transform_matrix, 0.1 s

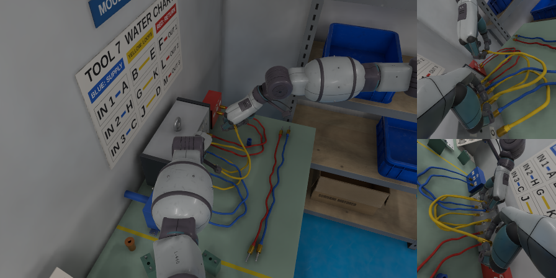R 739 -285 148, 36 -20 -91, 48 88 0, 1, tips 28 41 133, 29 69 135, 9 55 78. L 773 -106 104, 27 -2 -96, -31 95 -10, 0, tips 28 -42 134, 28 -67 135, 9 -56 78. Base. Camera 308 430 961, 42 -54 -73, -80 -60 0
right matrix: -0.799 0.482 0.360 0.739 0.439 0.876 -0.199 -0.285 -0.412 -0.001 -0.911 0.148; gripper: 0.001; thumb: 0.028 0.041 0.133; index: 0.029 0.069 0.135; middle: 0.009 0.055 0.078
left matrix: -0.912 -0.307 0.271 0.773 -0.323 0.946 -0.017 -0.106 -0.251 -0.104 -0.962 0.104; gripper: 0.000; thumb: 0.028 -0.042 0.134; index: 0.028 -0.067 0.135; middle: 0.009 -0.056 0.078
base: 0.000 0.000 0.000

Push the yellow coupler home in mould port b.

right matrix: -0.800 0.482 0.357 0.742 0.439 0.876 -0.200 -0.284 -0.410 -0.003 -0.912 0.146; gripper: 0.000; thumb: 0.029 0.054 0.128; index: 0.030 0.055 0.126
left matrix: -0.910 -0.312 0.273 0.784 -0.328 0.944 -0.014 -0.099 -0.253 -0.102 -0.962 0.102; thumb: 0.025 -0.054 0.129; index: 0.030 -0.058 0.130
